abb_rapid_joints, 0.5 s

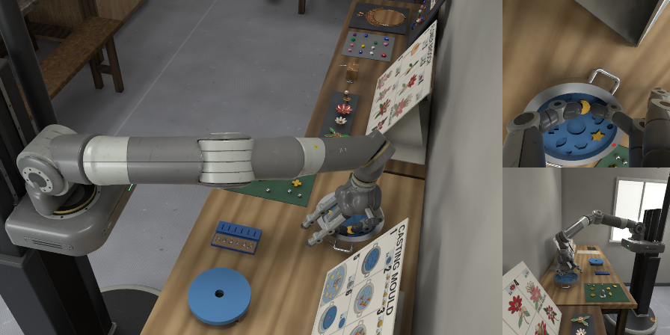R joints 6 74 53 66 148 -83 48, 692 232 27, -7 -3 -100, -92 -39 8, 12, tips 0 -19 157, 30 115 166, 0 16 159, -30 112 167. Torso joints 781. Camera 658 -706 1122, -17 70 -69, 97 23 -1
MoveAbsJ [5.8,74.3,53.3,65.6,147.9,-82.9,47.6], vmax, fine, tool0;
g_MoveTo 12.2;
Set_thumb [0.0,-19.4,156.8];
Set_index [30.3,114.5,165.6];
Set_middle [0.0,16.1,159.4];
Set_ring [-30.3,111.6,167.0];
Set_torso [781.0];

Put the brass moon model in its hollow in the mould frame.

MoveAbsJ [6.1,72.2,53.6,68.0,148.9,-83.1,49.0], vmax, fine, tool0;
g_MoveTo 24.5;
Set_thumb [0.0,-26.7,157.8];
Set_index [30.3,119.4,161.7];
Set_middle [0.0,22.4,160.1];
Set_ring [-30.3,115.7,164.0];
